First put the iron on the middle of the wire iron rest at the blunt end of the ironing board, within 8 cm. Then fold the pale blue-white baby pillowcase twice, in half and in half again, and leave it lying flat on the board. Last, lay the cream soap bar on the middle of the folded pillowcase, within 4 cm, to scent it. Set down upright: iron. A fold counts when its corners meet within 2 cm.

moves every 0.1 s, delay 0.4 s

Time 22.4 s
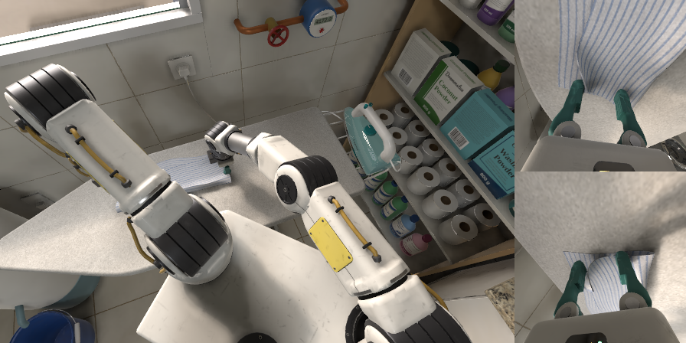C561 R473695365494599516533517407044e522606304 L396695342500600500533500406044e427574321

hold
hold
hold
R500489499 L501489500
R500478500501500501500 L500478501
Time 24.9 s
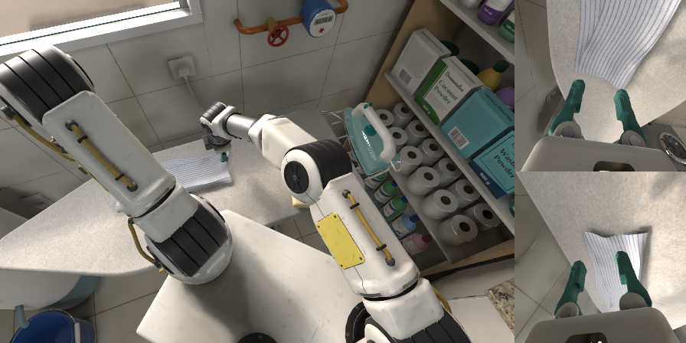C561 R472678367493598518532519407044e524594304 L395678344500600500533500406044e433563317

R555479484 L501501499500479499500
R556481484499500499500 L501502499500479499500
R557481484 L501502500500479500500
R557484484498500499500 L501501500500479500500
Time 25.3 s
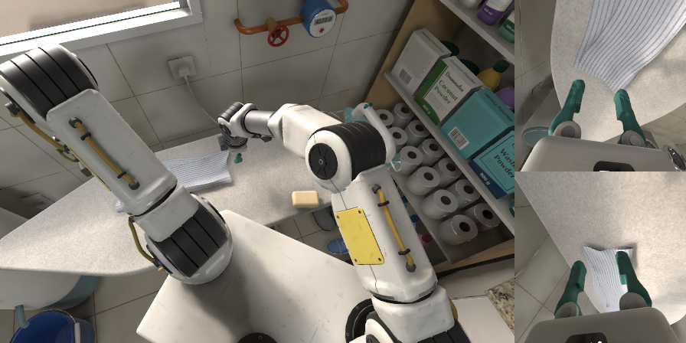C561 R486673363493598519532520408044e534580303 L395679344500600500554500416044e434564318

R558486484497500499500 L501501499500479500500
R559488484496500499500 L501501499500479500500
R559489483496500498500 L501501499500479500500
R558491483496500498500 L501501499500479500500
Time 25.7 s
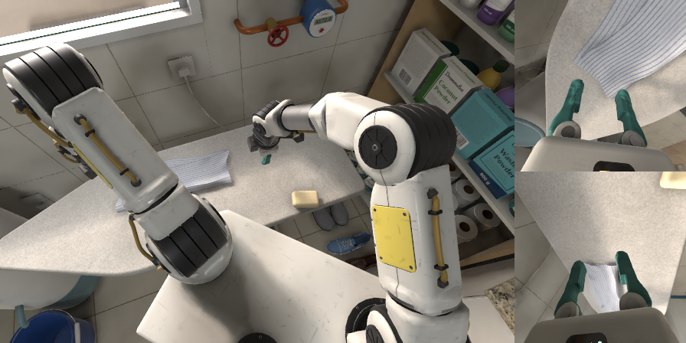C561 R506666358493598519532520407044e546566298 L395680344501600500575499433047e435565320

R558491483496500498500 L501502499500479500500
R558491484496500499500 L501502500500479500500e505505509
R559491483496500499500 L501501500500478499503
R559492483497500499500 L502501500500478499500
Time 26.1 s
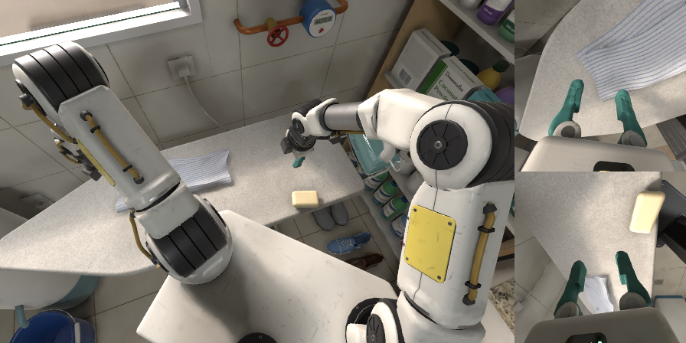C561 R528662352494599515533516407044e558558292 L395681345501600500590499456047e436565322

R558492483497500498500 L501501499500479500500
R557492483497500498500 L501502499500480500500
R557492483496500499500 L501501499500479500500
R558492484496500499500 L502501499500480500500
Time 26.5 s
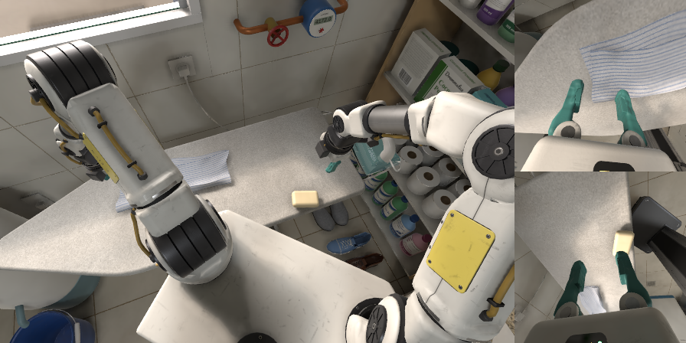C561 R549659347496599510533511406044e568554285 L396682345502600500599498483047e437567325

R558491484496500499500 L502501499500482500500
R558491484497500498500 L501501499500488500500
R556491483497500498500
R550493485497500498500 L500499499
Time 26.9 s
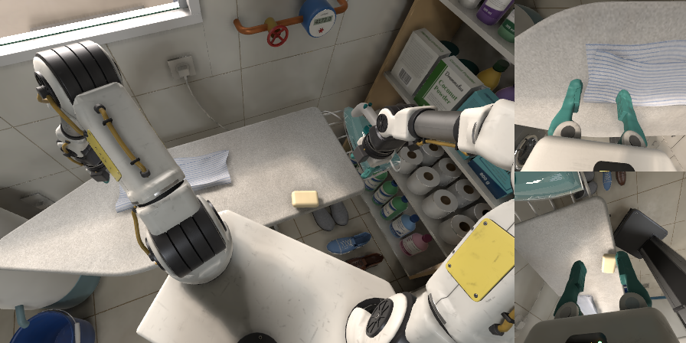C561 R571656341497600507533507406044e576552278 L396683345502600500599498511050e438568327

R541494488
R525497492
R511498496
hold
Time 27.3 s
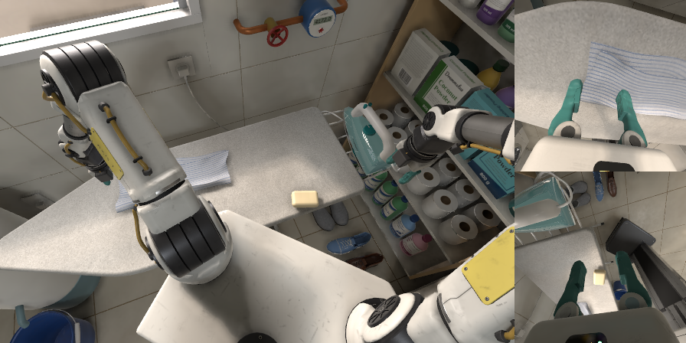C561 R592653335499600502534503406044e582552273 L396683345502600501596498529050e439569328

R500499499
hold
L501504499
L501514499
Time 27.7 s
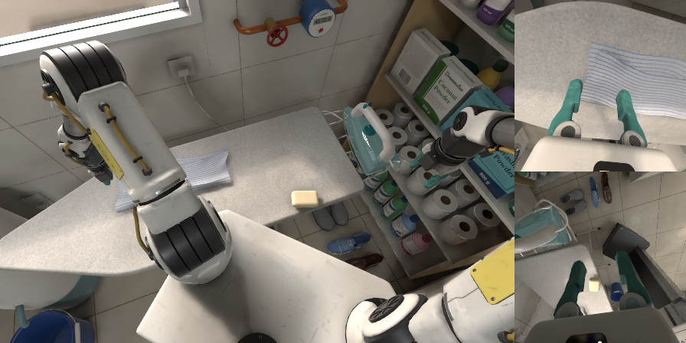C561 R603651332500600501534501406044e585552271 L396683345502600501596498528050e439569328

L502522500
L501525500
L501522500
L501517499
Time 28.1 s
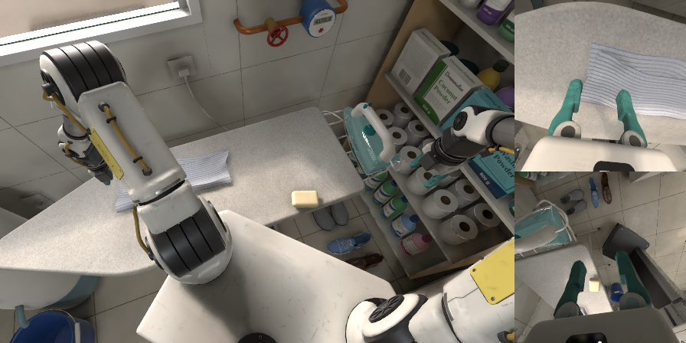C561 R603651332500600501534501406044e585552271 L396684345502600501596498528050e439569328

L501512499
L501510498
L500508499
hold
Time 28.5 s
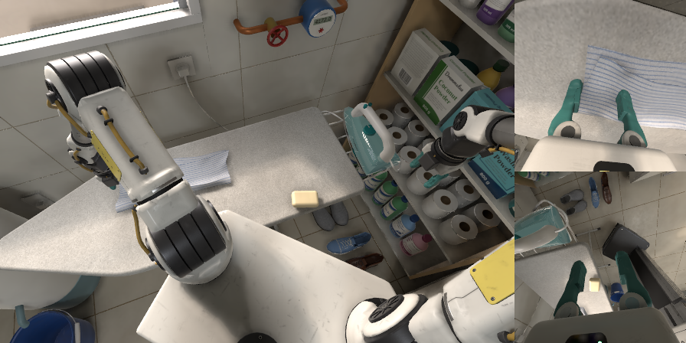C561 R603651332500600500534500406044e585552271 L396693346503600500596497528050e435575330

hold
hold
hold
L501501499500500500490
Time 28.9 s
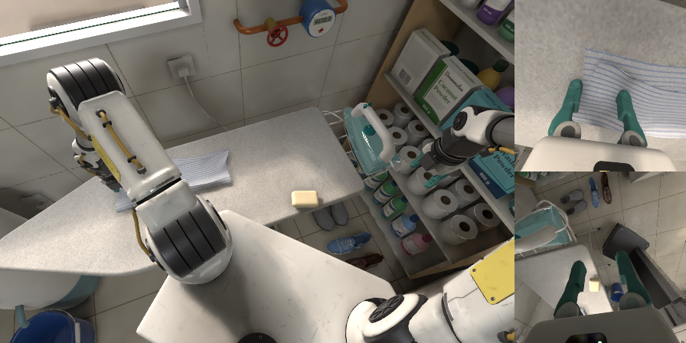C561 R603651332500600501534501406044e585552271 L396697346503600501596497528050e433579331

L501501499500500500490
L503501500500500500490
L506502501
L506502501500500501490
L508502501500500501490
L506502501500500501490
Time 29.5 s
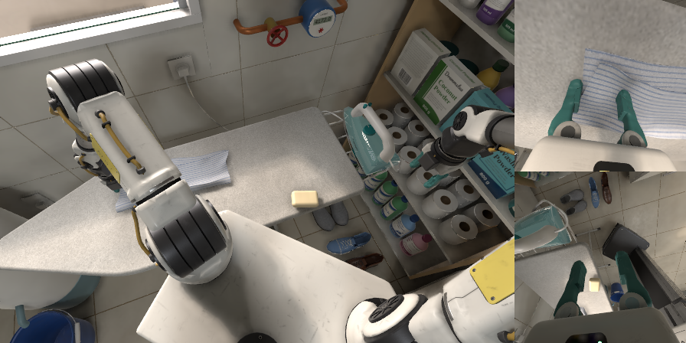C561 R603651332500600501534501406044e585553271 L396698346503600501596497528050e433579331

L508503501500500500490
L507503501500500500490
L507502501500500500491
L505502500499500501494
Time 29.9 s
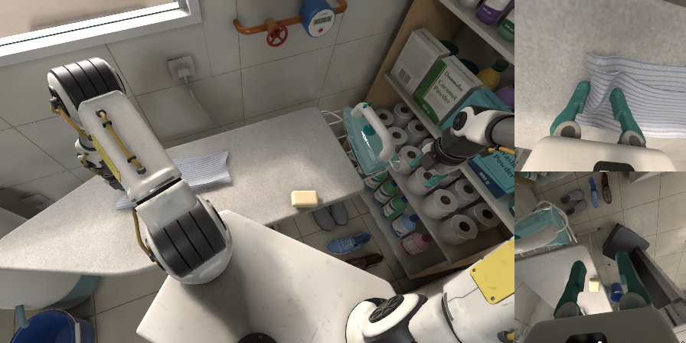C561 R603651332500600501534501406044e585553272 L398697347503600501596497528029e434578331

L504502500499500500495
hold
L502502499500500500500
hold
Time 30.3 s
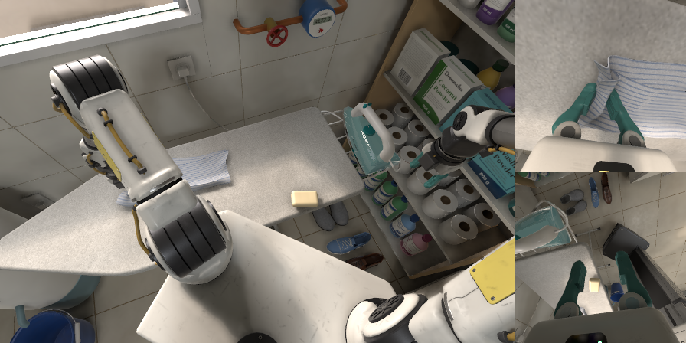C561 R603651332500600501534501406044e585553272 L401698347503600501596497528010e435578331

hold
hold
hold
hold
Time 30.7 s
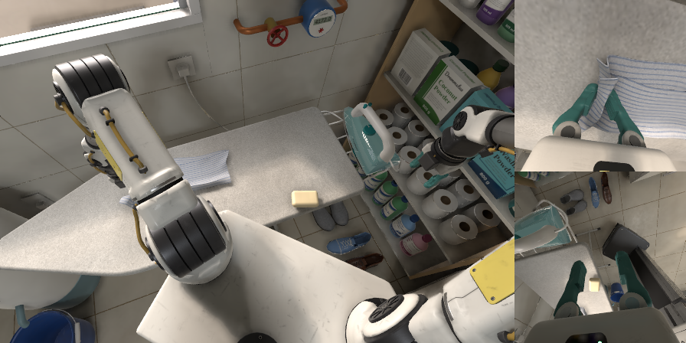C561 R603651332500600501534501406044e585553272 L402698348503600501596497528006e436578332

hold
L506488501
L511474502
L516460504500500500490
L520454504
L526453506500499500500
L531456508
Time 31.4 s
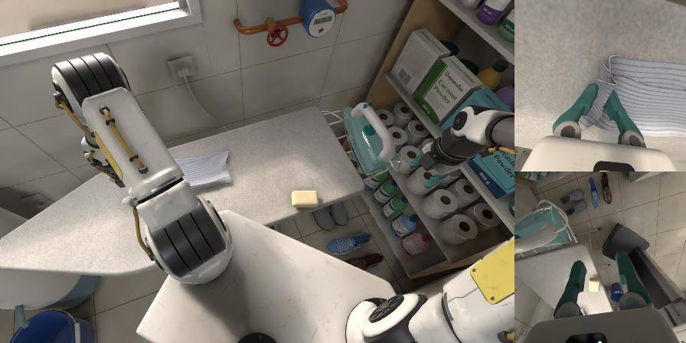C561 R603651332500600500534500406044e585552271 L403696348503600501596497528005e436577331

L537462510499499500500e541473492
L541467512
L546475513499499500500
L549481513
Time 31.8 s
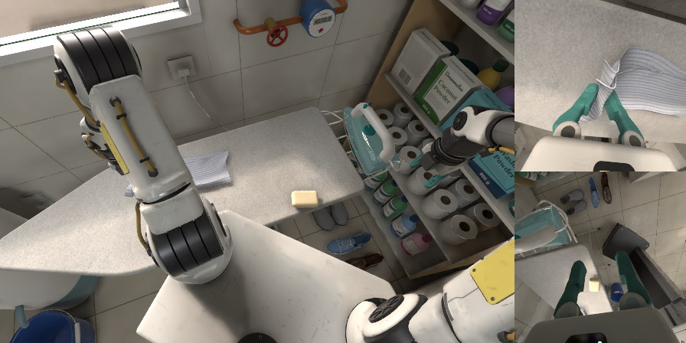C561 R603651332500600500534500406044e585552271 L410679350502600502596498528005e446564328

L551490514500499501500
L550498514500499501500
L550508514
L548516514500499500500
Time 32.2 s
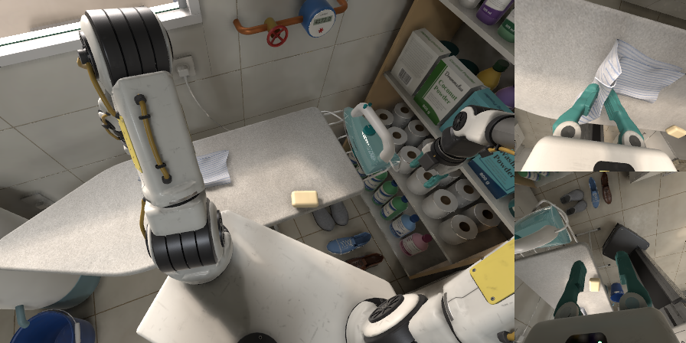C561 R603651332500600500534500406044e585552271 L426668355501600501596498529004e460554324

L545525513500499500500
L540530511
L532533509
L524532506
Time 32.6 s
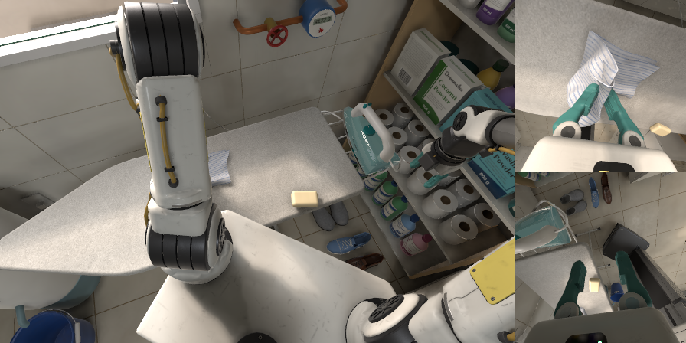C561 R603651332500600501534501406044e584552271 L445668361500600500595500530004e471552323

L517531504
L512528502
L509526502
L508523502500500500536
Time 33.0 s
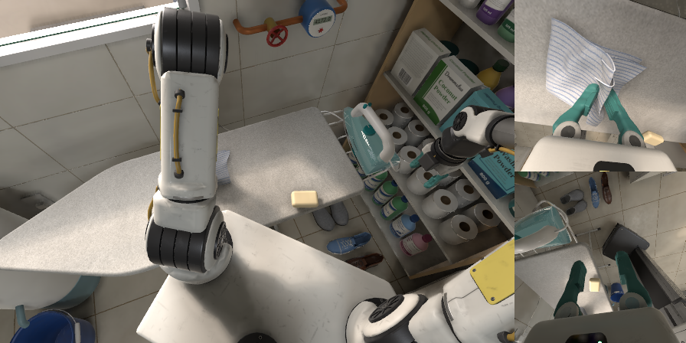C561 R603651332500600501534501406044e584552271 L459680365500600500595500531004e478559330

L505514501
hold
L500500499
hold
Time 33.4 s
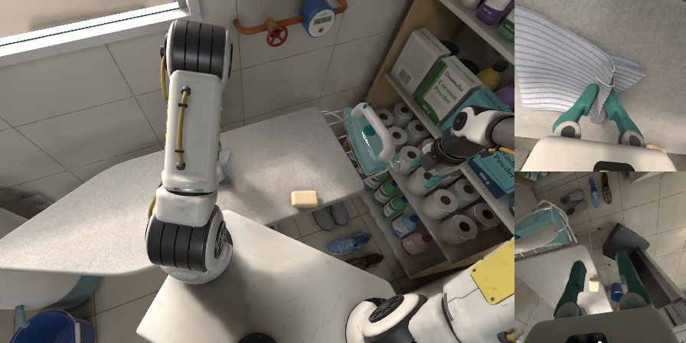C561 R603651332500600501534501406044e584552271 L464691366500600500595500531004e478567337

hold
L501499500
L509499502
L519500505
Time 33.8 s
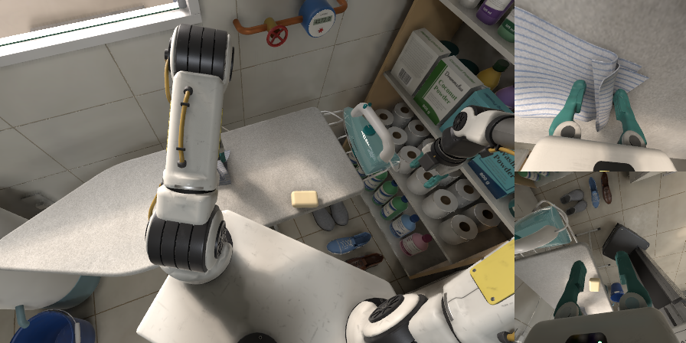C561 R603651332500600501534501406044e584552271 L465694366500600500595500531040e479570339

L526500507
L528500507
L527500507
L527501507
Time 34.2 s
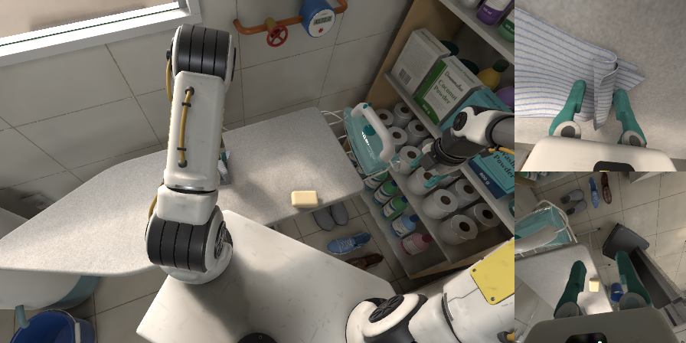C561 R603651332500600501534501406044e585552271 L467694367500600500595500531040e479570339

L527500507
L526498507
L519490505
L511479502
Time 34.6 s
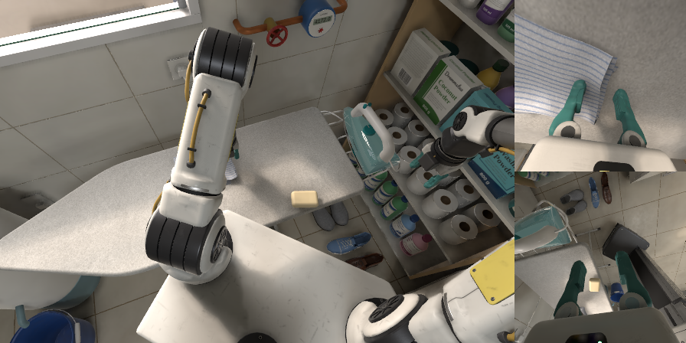C561 R603651332500600501534501406044e584552271 L477694370500600500595500531040e487571338

L504467500
L498459497501500500508
L486462486
L474468473500501500515e487471478
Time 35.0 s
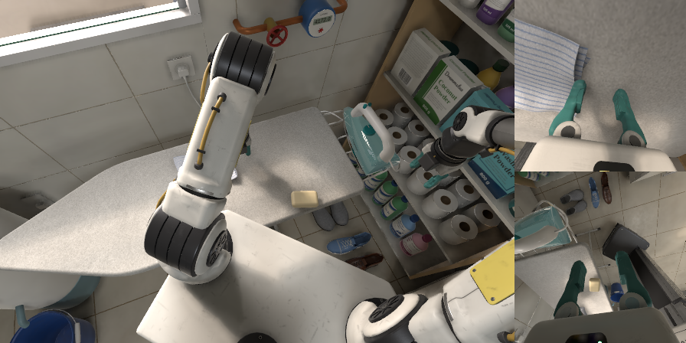C561 R603651332500600500534501406044e584552271 L485693373500600500595500531040e494572336

L465475465499502500500
L464477464499502500512
L469480469499502500500
L475484475
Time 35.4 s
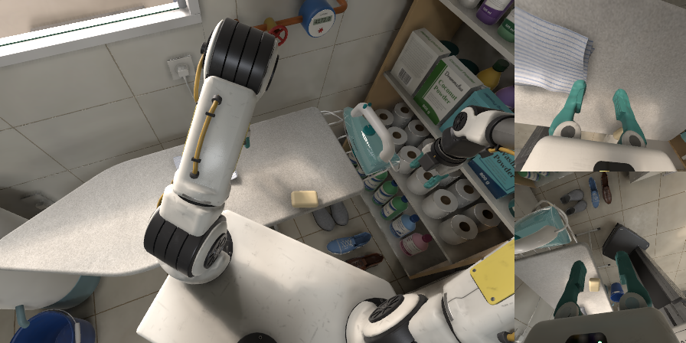C561 R603651332500600500534501406044e584552271 L483679370500600501595500531041e494562329

L485490485
hold
hold
hold
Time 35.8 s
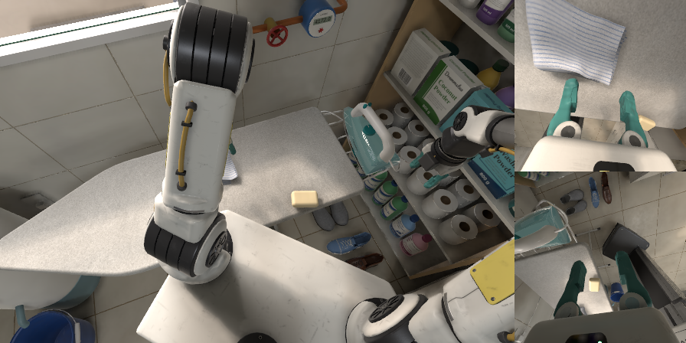C561 R603651332500600501534501406044e585552271 L472670358500600501596500528060e486552320

hold
hold
L499499498
L498499499
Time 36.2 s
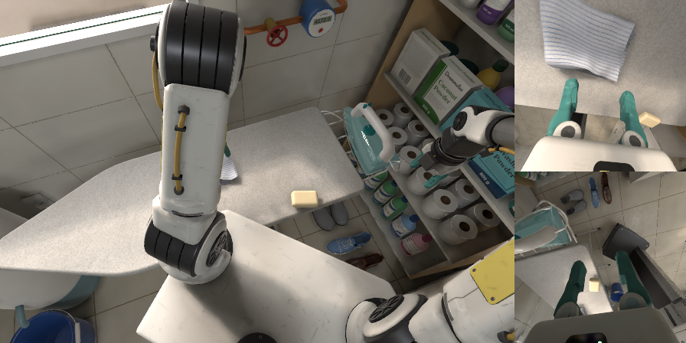C561 R603651332500600501534501406044e584552271 L469669356500600500596500528060e484550318

hold
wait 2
L511501495500496500503
L524503490500491500509
L537505485500486500500
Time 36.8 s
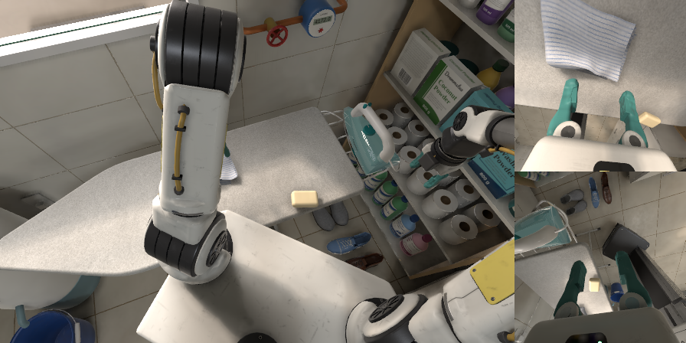C561 R603651332500600501534501406044e584552271 L468669356500600500596500528060e484550318

L542506484501484500512
L539506485501486500500
L531504488500489500500
L517502492500493499500
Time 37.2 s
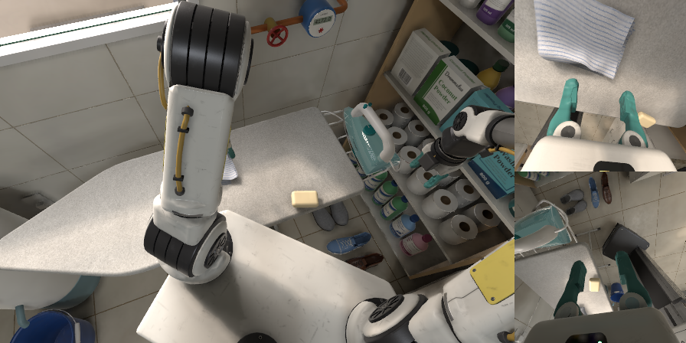C561 R603651332500600500534500406044e585552271 L474670354500600500594500535060e486550317

L507500496500497499500
hold
hold
hold
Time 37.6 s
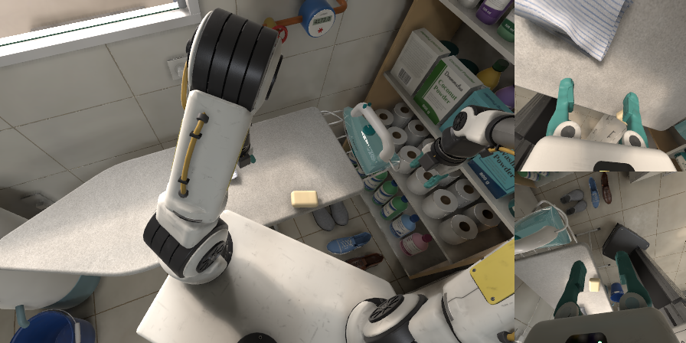C561 R603651332500600501534501406044e584552271 L487672349499600500586501551072e493550314

hold
hold
L500500500
hold
hold
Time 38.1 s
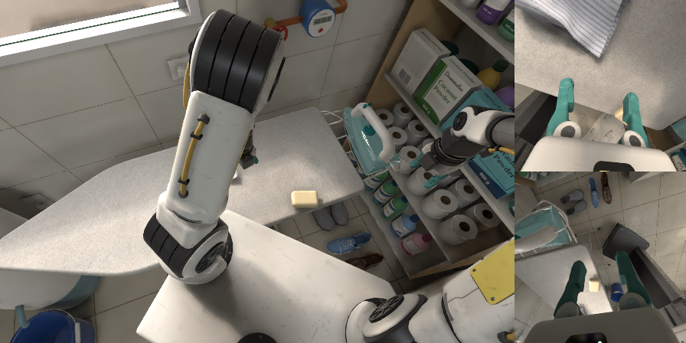C561 R603651332500600501534501406044e584552271 L488672349500600500585500552072e494550313

hold
L496502506500493500493
L493504513500485500486
L491506518500480500500
L491506519500479500478
L491506519500479500500
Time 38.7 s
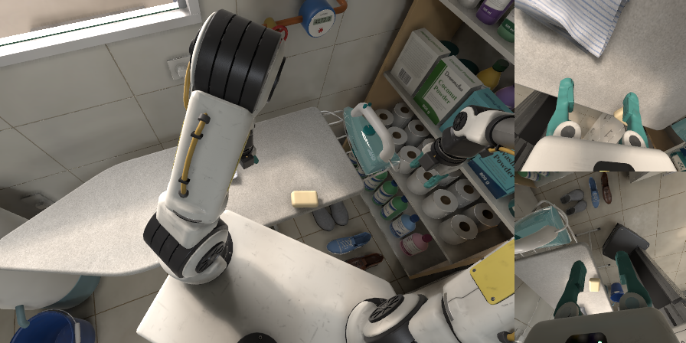C561 R603651332500600501534501406044e584552271 L489672349500600500585500552072e494550313

L490505519500478500493
L490505519501478500500
L491505519501478500493
L491506518501479500500e508515512
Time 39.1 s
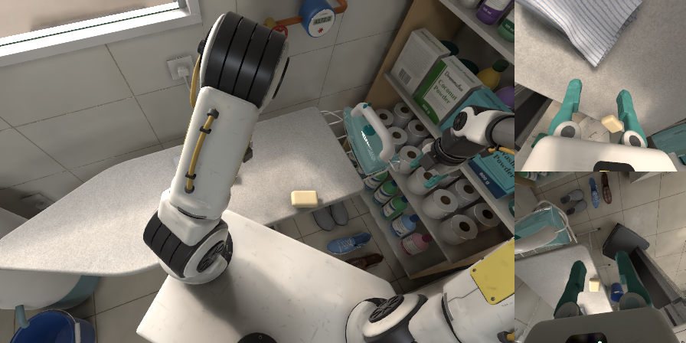C561 R603651332500600501534501406044e584552271 L486674355500600500572500569050e496554318

L491506518500479500492
L491506519500479500500
L491506519501479500493
L490506519501479500500
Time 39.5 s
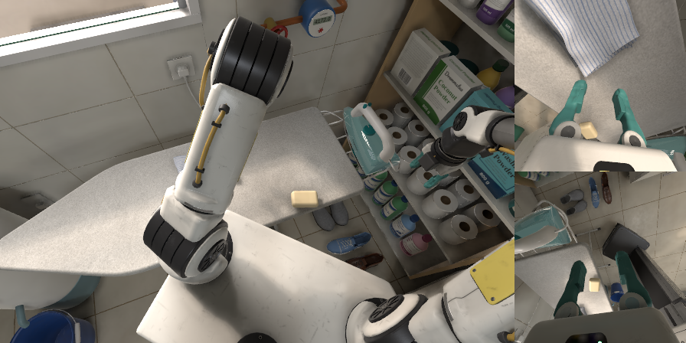C561 R603651332500600501534501406044e584552271 L483677362500600500549500587036e498558323

L490506518501479500493
L491505519501479500500
L491505519501479500494
L491506519500479500500
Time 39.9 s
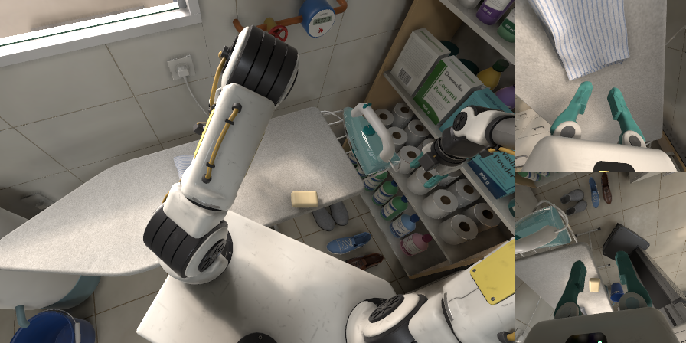C561 R603651332500600501534501406044e584552271 L479679369500600499524501597021e500565327

L491506518500479500494
L491505517501480500500
L492504515501482500500
L495503510501488500500
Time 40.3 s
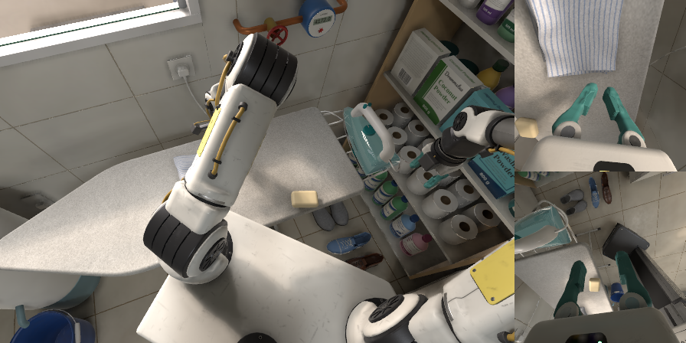C561 R603651332500600501534501406044e584552271 L476682377500600500496500600006e501571332

L498501504
hold
hold
L500499499500500500500
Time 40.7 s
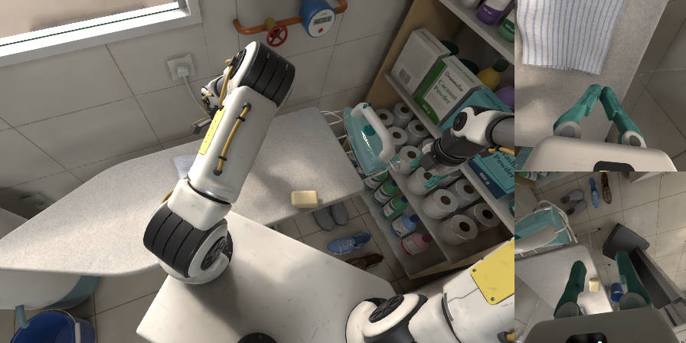C561 R603651332500600501534501406044e584552271 L473684384500600500470500595000e501577335

hold
L503503496
L508509489
L513515484
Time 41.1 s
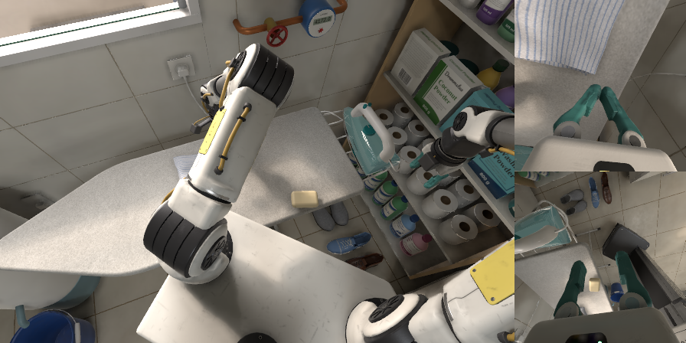C561 R603651332500600501534501406044e584552271 L472685385500600500465500594000e501578336

L515519483
L512521486
L507521491
L502518496
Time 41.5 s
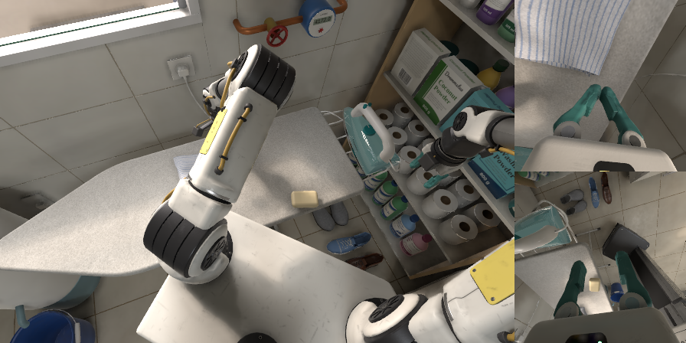C561 R603651332500600501534501406044e584552271 L474687383500600500465500594000e501578336

L500515499
L500509499
hold
L499500500
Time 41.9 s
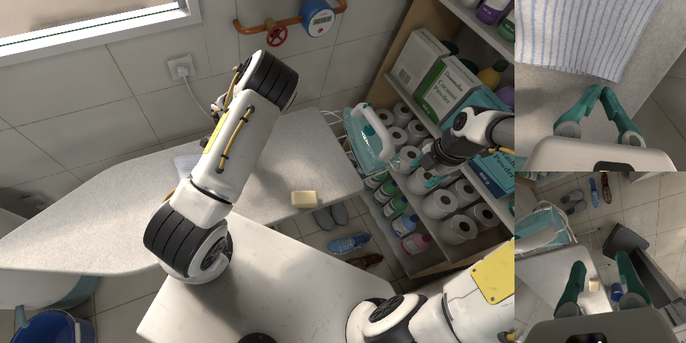C561 R603651332500600501534501406044e584552271 L478695379500600500465500594000e503581336

L497500502
L495500504
L494500506
L495500505
